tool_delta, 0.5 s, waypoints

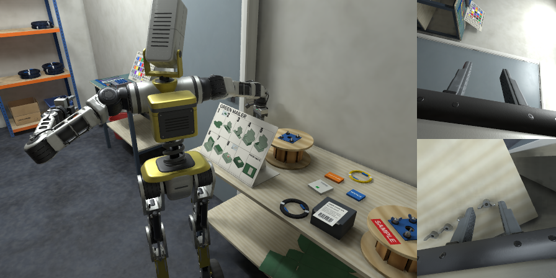R 309 780 1714, 1 100 0, -30 0 95, 41. L -685 491 1387, 7 0 100, 0 -100 0, 50. Base. Camera 1620, -1 46 89, 100 2 0

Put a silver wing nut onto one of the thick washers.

R501499523500500505500 L500500500 B500500500
